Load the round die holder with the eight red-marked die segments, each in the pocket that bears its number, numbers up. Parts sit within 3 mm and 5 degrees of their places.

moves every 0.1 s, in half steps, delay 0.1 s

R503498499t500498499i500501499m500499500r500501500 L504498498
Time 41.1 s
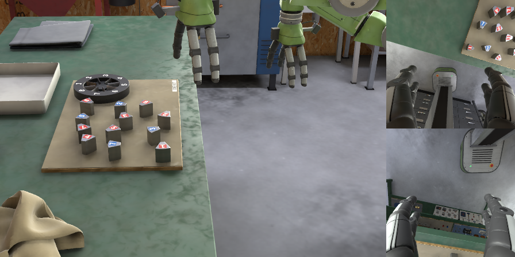C528 R563653625500600500530500404126t518426647i518574647m482574647r482426647e630613595 L499609532499600500470500595126t518574647i518426647m482426647r482574647e573564519

Rt500485492i500514493m500496500r500504500
Rt500477486i500518490m500482505r500518505
Rt500480486i500518490m500480505r500520505
Ri500516489m500480504r500520504
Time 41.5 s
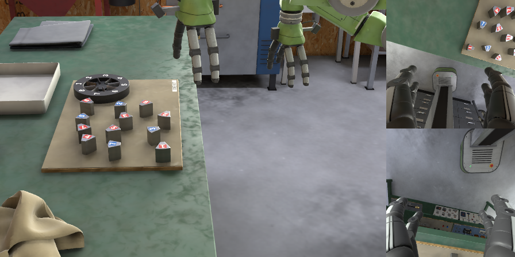C528 R563653625500600500530500404126t518408637i518587640m482564649r482436649e630613595 L498609532500600500470500595126t518574647i518426647m482426647r482574647e573564519

Ri500512491m500487501r500513501
Ri500510493m500491500r500509500
Rm500493499r500507499
Rm500493499r500507499
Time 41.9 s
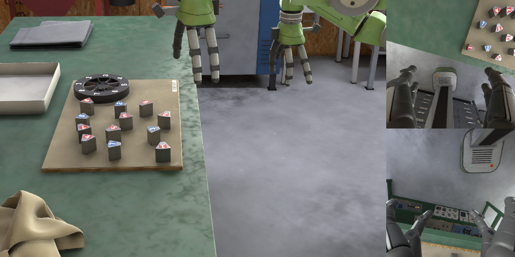C528 R563653625500600500530500405126t518402631i518603629m482545651r482455651e630613595 L498609532500600500470500595126t518574647i518426647m482426647r482574647e573564519

Rm500494498r500506498
Rm500494498r500506498
Rm500494498r500506498
Rm500494498r500506498
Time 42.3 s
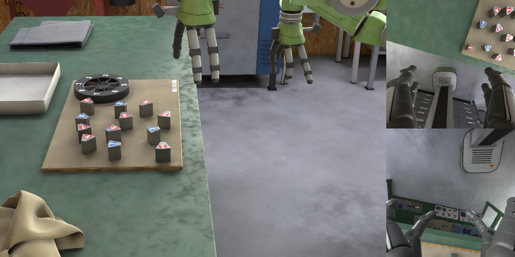C528 R563653625500600500530500405126t518402631i518604628m482538649r482462649e630613595 L498609532500600500470500595126t518574647i518426647m482426647r482574647e573564519

Rm500494498r500506498
hold
hold
R505498496
hold
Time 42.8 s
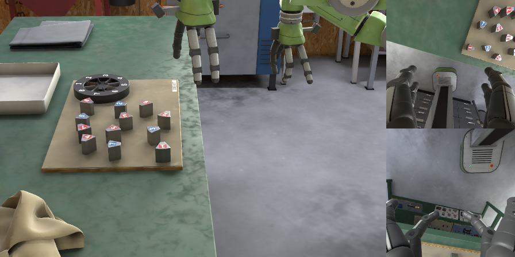C528 R563653625500600500530500405126t518402631i518604628m482532647r482468647e630613595 L498609532500600500470500595126t518574647i518426647m482426647r482574647e573564519

R504498498
hold
R503498499
hold
Re496508502
hold
